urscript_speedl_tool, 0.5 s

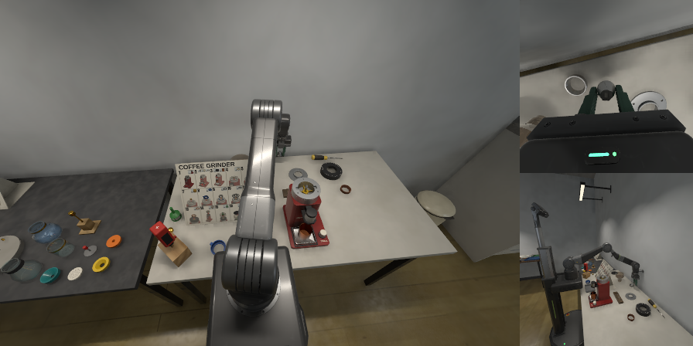R 119 735 860, 0 100 6, 100 0 -5, 34. Base. Camera 817, 0 73 69, 100 0 0

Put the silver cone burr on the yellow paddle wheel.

speedl(in_tool([-0.053, 0.020, -0.171, 0.00, 0.00, 0.00]), a=5)
rq_move(181)
set_base([0.000, 0.000, 0.000])
